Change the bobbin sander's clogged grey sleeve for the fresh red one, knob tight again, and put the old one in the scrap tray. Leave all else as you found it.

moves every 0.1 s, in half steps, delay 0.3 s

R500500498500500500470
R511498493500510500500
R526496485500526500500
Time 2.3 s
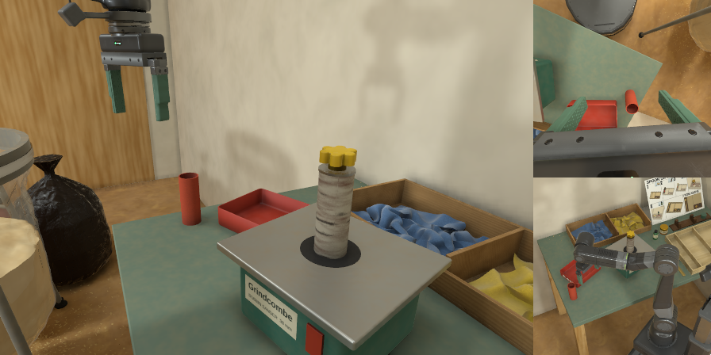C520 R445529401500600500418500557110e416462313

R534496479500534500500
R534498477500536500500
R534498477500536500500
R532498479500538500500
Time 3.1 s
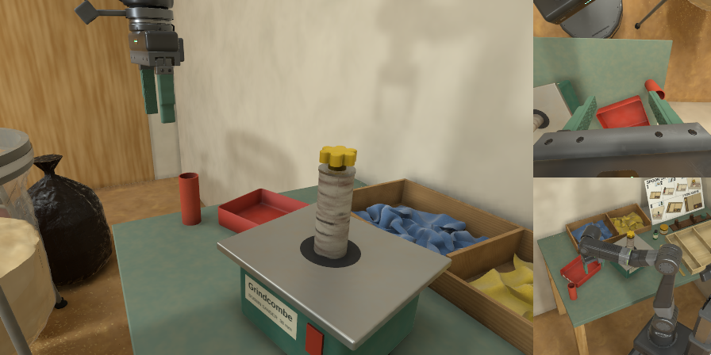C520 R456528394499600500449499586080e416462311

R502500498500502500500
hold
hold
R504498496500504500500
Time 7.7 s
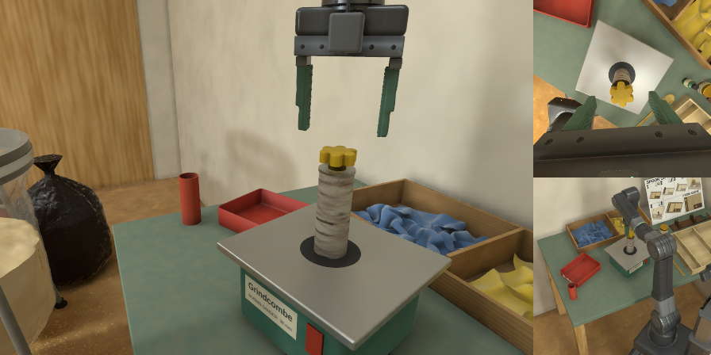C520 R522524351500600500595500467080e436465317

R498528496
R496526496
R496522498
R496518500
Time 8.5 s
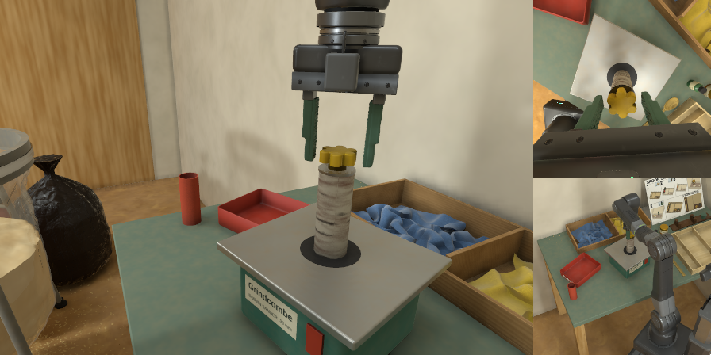C520 R522533351500600500595500468058e436465317

hold
hold
R496498500
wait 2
R498498500500500500494
R498498498
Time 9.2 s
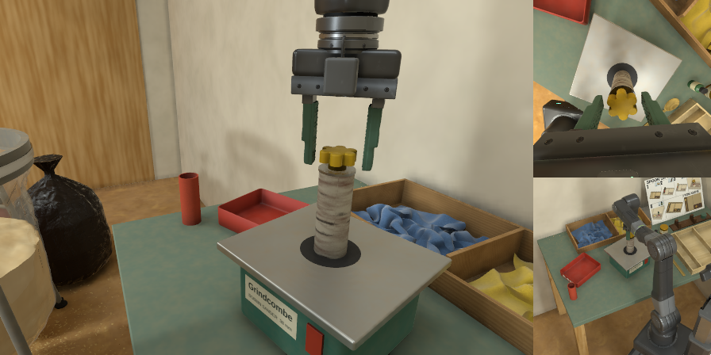C520 R522534351500600500595500468058e436465317

R496498496
hold
hold
hold
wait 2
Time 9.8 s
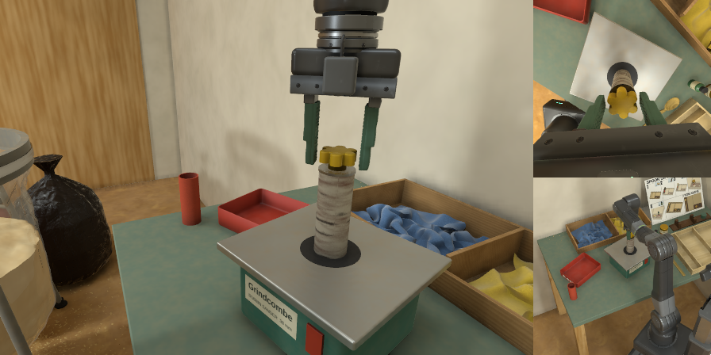C520 R522534350500600500595500468052e436465317

R498498500500500500460
R498498500500500500460
R498498500500500500460
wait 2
R498500500500500500490
R498500500500500500490
R498500500500500500490
hold
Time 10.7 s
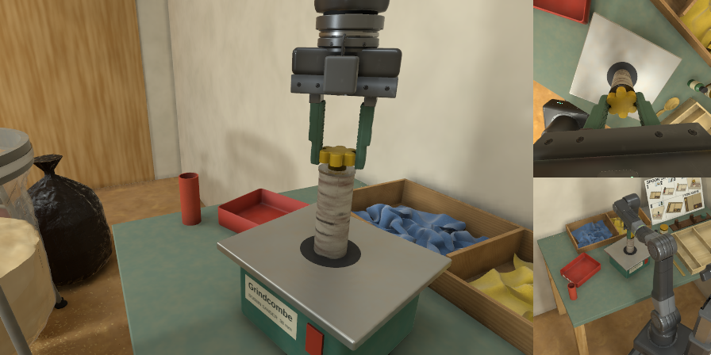C520 R522533350500600500595500468041e436465317

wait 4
R498500500500492500500
R498498500500482500500
R496498500500478500500
R496498500500478500500
R496498500500476500500
R496498500500478500500
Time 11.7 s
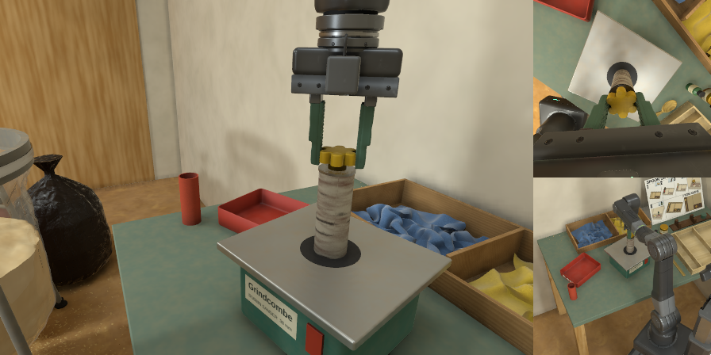C520 R522533350500600500597500475041e436465317

R498498500500478500500
R498498498500478500500
R498498500500478500500
R498498500500480500500
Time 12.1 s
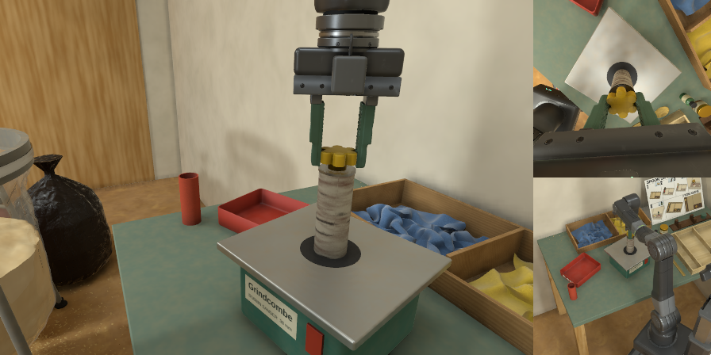C520 R522533350500600500600500491041e436465317

R498498500500488500500
hold
hold
R498496498500484500500
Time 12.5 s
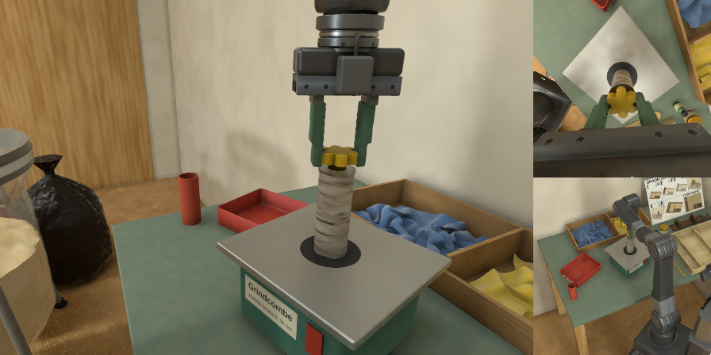C520 R522533350500600500600500506041e436465317

R498496498500466500500
R498496498500448500500
R498494498500436500500
R498496498500430500500
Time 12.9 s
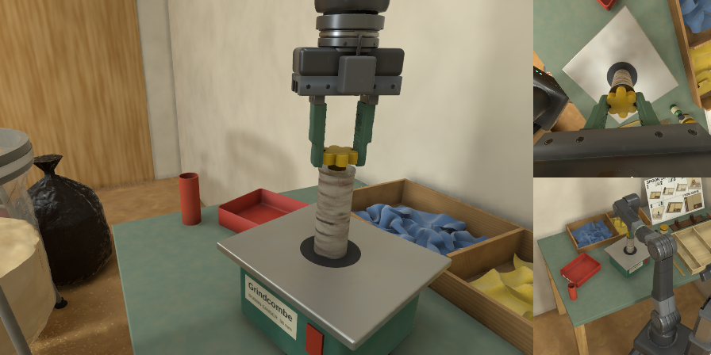C520 R522533350500600500599500515041e436465317

R498496498500428500500
R498496498500430500500
R498496498500430500500
R498498498500430500500
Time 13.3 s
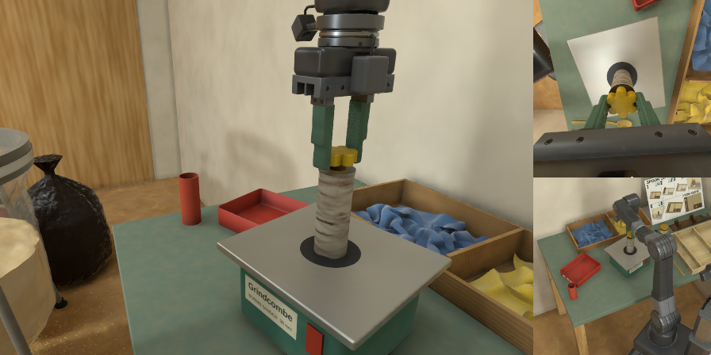C520 R522533350500600500580500560041e436465317

R498498498500430500500
R500496498500428500500
R500496498500428500500
R500496498500430500500
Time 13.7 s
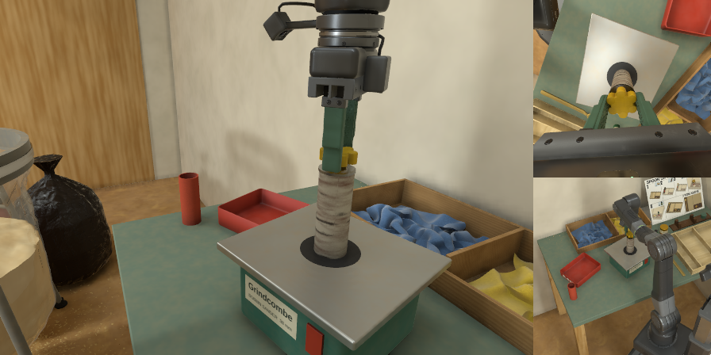C520 R522533350500600500538500593041e436465317

R500496498500430500500
R500496498500430498500
R498496498500430498500
R498496498500428500500
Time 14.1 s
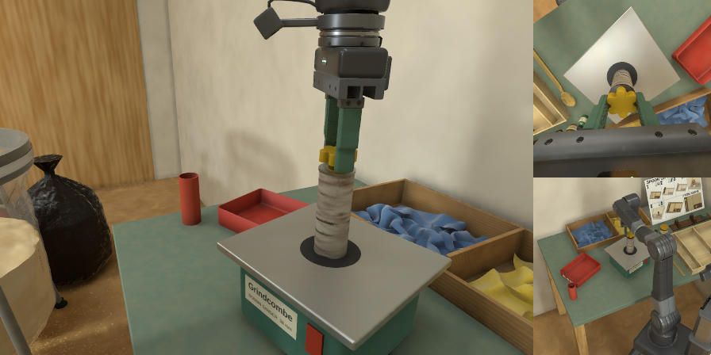C520 R522533350500600500484500599041e436465317

R498496498500428500500
R498496498500430500500
R500496498500432500500
R500496498500444500500
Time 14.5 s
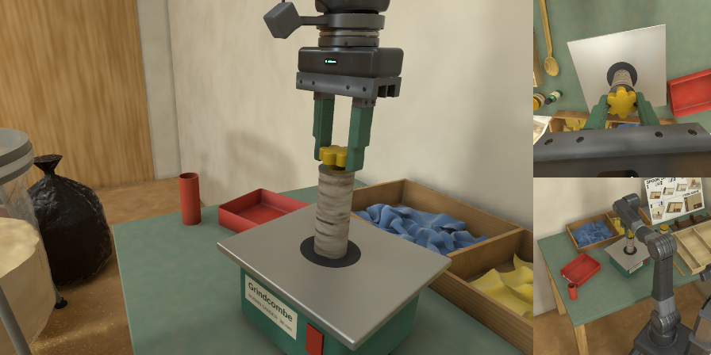C520 R522533350500600500434500576041e436465317

R500496498500460500500
R500496498500478500500
hold
hold
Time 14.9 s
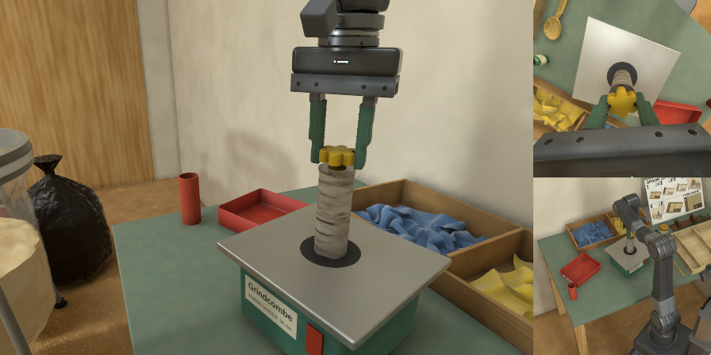C520 R522533350500600500408500538041e436465317

R498496498500486500500
R498496498500468500500
R498494498500452500500
R498494498500440500500
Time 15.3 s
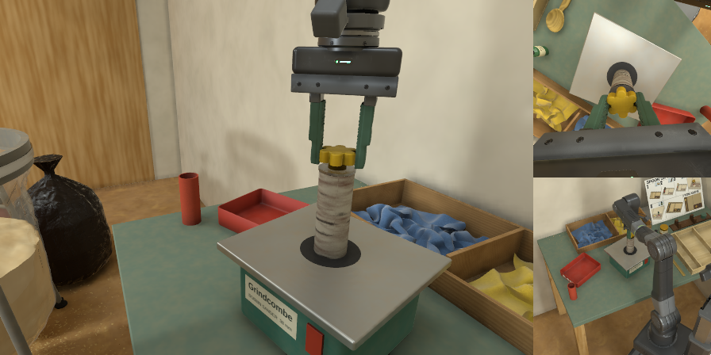C520 R522533350500600500405500531041e436465317

R498494498500434500500
R498494498500432500500
R498494498500432500500
R498496498500434500500
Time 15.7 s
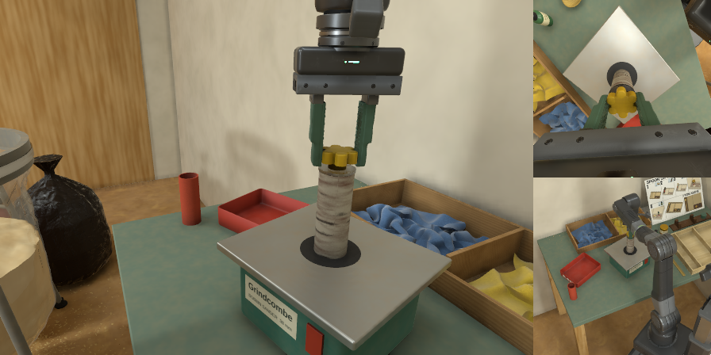C520 R522533350500600500400500491041e436465317

R498496498500434500500
R496496498500432500500
R496496498500432500500
R496496498500434500500
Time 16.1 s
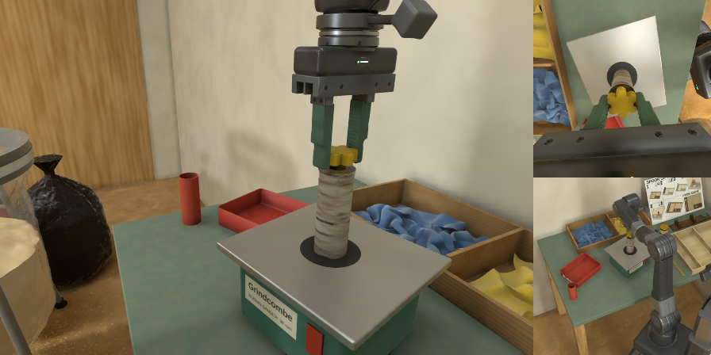C520 R522533350500600500418500443041e436465317

R496496498500434500500
R496496498500432500500
R496496498500432500500
R496496498500436500500
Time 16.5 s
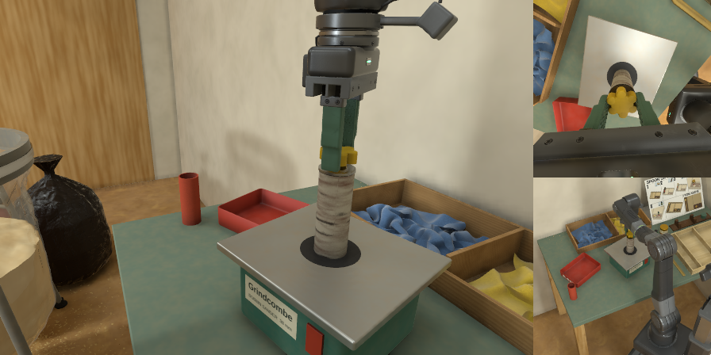C520 R522533350500600500457500410041e436465317

R496494498500446500500
R496494498500460500500
R496494498500480500500
R496494498500494500500
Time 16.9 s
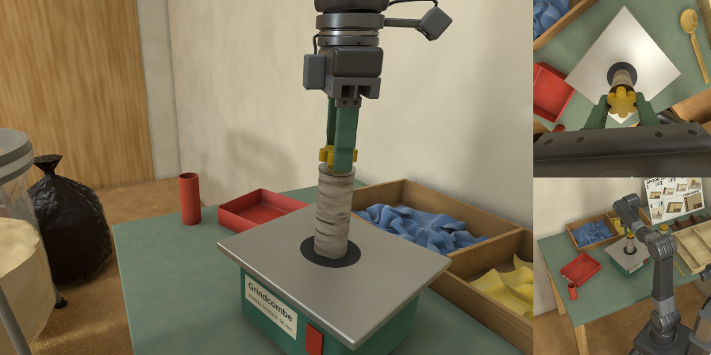C520 R522533350500600500505500400041e436465317

hold
hold
R496494498500500500519
R496496498
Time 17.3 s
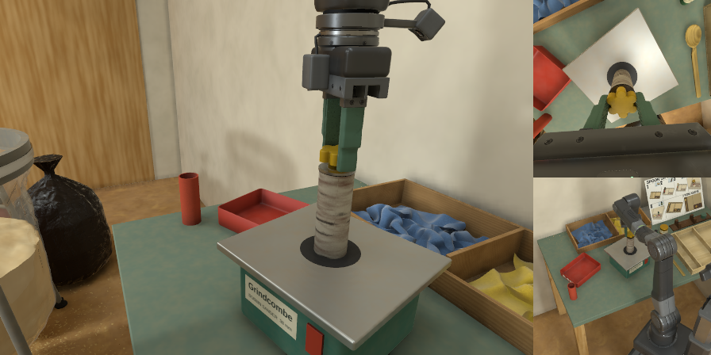C520 R522533350500600500519500402041e436465317

hold
hold
hold
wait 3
R498498500500516500500
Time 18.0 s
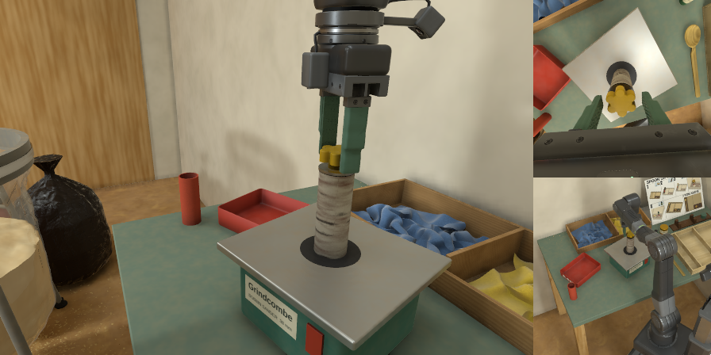C520 R522533350500600500519500402060e436465317

R498498500500536500500
R498500500500564500500
R498500500500586500500
R498500500500596500500
R498500500500598500500
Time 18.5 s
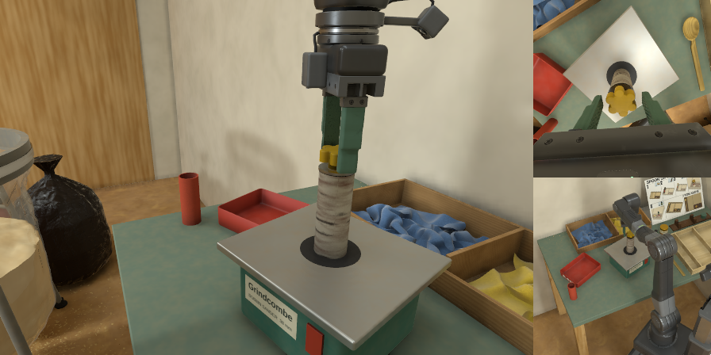C520 R522533350500600500506500400060e436465317

R498500500500600500500
R498500500500600500500
R498498500500598500500
R498498500500598500500
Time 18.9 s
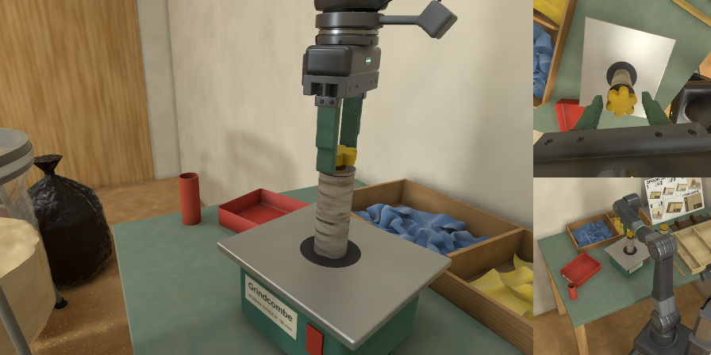C520 R522533350500600500440500420060e436465317

R498498500500598500500
R498498502500598500500
R498498502500600500500
R498498500500600500500
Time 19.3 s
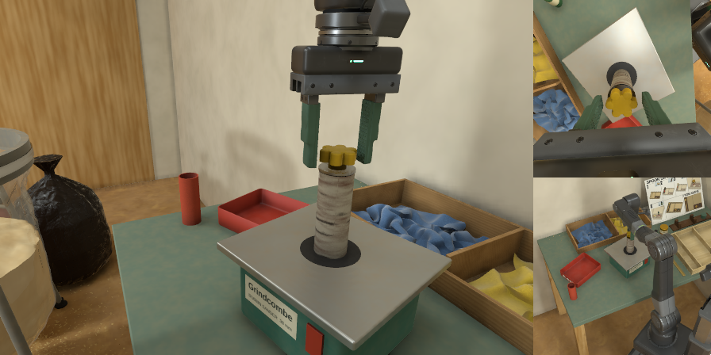C520 R522533350500600500401500484060e436465317

R498498498500598500500
R500498498500598500500
R500498498500598500500
R498500500500598500500
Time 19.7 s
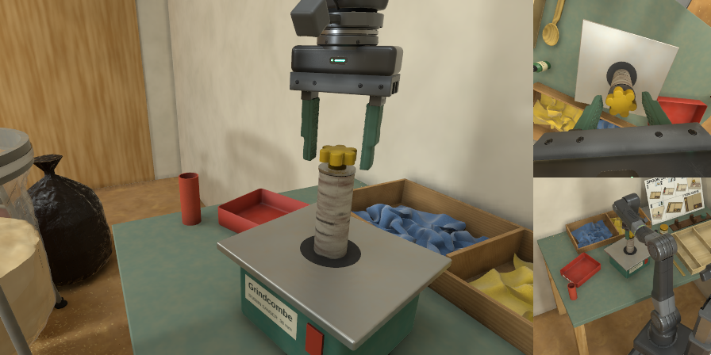C520 R522533350500600500418500557060e436465317

R498500500500600500500
R498498500500600500500
R498498500500598500500
R498500500500598500500
